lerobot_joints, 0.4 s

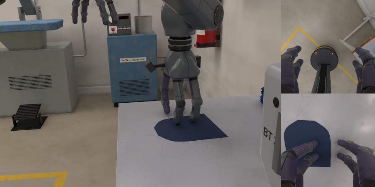R joints 21 111 -46 107 -75 62 125, 437 -512 20, 2 3 -100, 56 83 3, 56, tips 22 -39 176, 22 36 176, -22 36 176, -22 -39 176. L joints 105 21 -88 87 -77 98 -23, 530 -67 254, 0 0 -100, 0 -100 0, 151, tips 22 88 176, 22 -88 176, -22 -88 176, -22 88 176. Torso joints 514. Camera -180 -934 330, 70 64 -32, 66 -75 -4
{"right_j1.pos": 21.2, "right_j2.pos": 111.0, "right_j3.pos": -45.9, "right_j4.pos": 107.4, "right_j5.pos": -75.0, "right_j6.pos": 61.8, "right_j7.pos": 125.5, "right_grip.pos": 37, "right_thumb_x.pos": 21.6, "right_thumb_y.pos": -38.5, "right_thumb_z.pos": 176.2, "right_index_x.pos": 22.1, "right_index_y.pos": 36.3, "right_index_z.pos": 176.3, "right_middle_x.pos": -22.1, "right_middle_y.pos": 36.3, "right_middle_z.pos": 176.3, "right_ring_x.pos": -22.1, "right_ring_y.pos": -39.1, "right_ring_z.pos": 176.4, "left_j1.pos": 104.8, "left_j2.pos": 21.2, "left_j3.pos": -88.0, "left_j4.pos": 86.6, "left_j5.pos": -76.6, "left_j6.pos": 98.1, "left_j7.pos": -23.3, "left_grip.pos": 100, "left_thumb_x.pos": 22.1, "left_thumb_y.pos": 87.6, "left_thumb_z.pos": 175.9, "left_index_x.pos": 22.1, "left_index_y.pos": -87.6, "left_index_z.pos": 175.9, "left_middle_x.pos": -22.1, "left_middle_y.pos": -87.6, "left_middle_z.pos": 175.9, "left_ring_x.pos": -22.1, "left_ring_y.pos": 87.7, "left_ring_z.pos": 175.9, "t1.pos": 513.5}

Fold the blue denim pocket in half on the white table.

{"right_j1.pos": 18.4, "right_j2.pos": 100.0, "right_j3.pos": -35.8, "right_j4.pos": 104.6, "right_j5.pos": -82.9, "right_j6.pos": 69.3, "right_j7.pos": 137.7, "right_grip.pos": 36, "right_thumb_x.pos": 21.6, "right_thumb_y.pos": -36.6, "right_thumb_z.pos": 176.2, "right_index_x.pos": 22.1, "right_index_y.pos": 36.7, "right_index_z.pos": 176.4, "right_middle_x.pos": -22.1, "right_middle_y.pos": 36.7, "right_middle_z.pos": 176.4, "right_ring_x.pos": -22.1, "right_ring_y.pos": -36.7, "right_ring_z.pos": 176.3, "left_j1.pos": 104.7, "left_j2.pos": 21.1, "left_j3.pos": -88.0, "left_j4.pos": 86.5, "left_j5.pos": -76.6, "left_j6.pos": 98.1, "left_j7.pos": -23.4, "left_grip.pos": 100, "left_thumb_x.pos": 22.1, "left_thumb_y.pos": 87.6, "left_thumb_z.pos": 175.9, "left_index_x.pos": 22.1, "left_index_y.pos": -87.6, "left_index_z.pos": 175.9, "left_middle_x.pos": -22.1, "left_middle_y.pos": -87.6, "left_middle_z.pos": 175.9, "left_ring_x.pos": -22.1, "left_ring_y.pos": 87.7, "left_ring_z.pos": 175.9, "t1.pos": 513.9}
